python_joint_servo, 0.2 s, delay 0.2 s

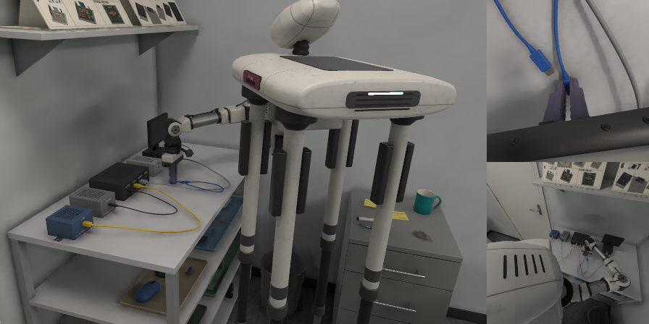R joints 7 93 -96 111 90 -83 -133, 549 349 25, 0 0 -100, -84 54 0, 8. Torso joints 595. Base. Camera -950 537 686, 89 -29 -36, -30 -95 4
arm.servo_j([0.118, 1.617, -1.673, 1.937, 1.575, -1.456, -2.320])
arm.gripper.move(0.008)
torso.move(0.595)
base.move(0.000, 0.000, 0.000)

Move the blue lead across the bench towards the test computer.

arm.servo_j([0.144, 1.600, -1.659, 1.945, 1.581, -1.434, -2.338])
arm.gripper.move(0.000)
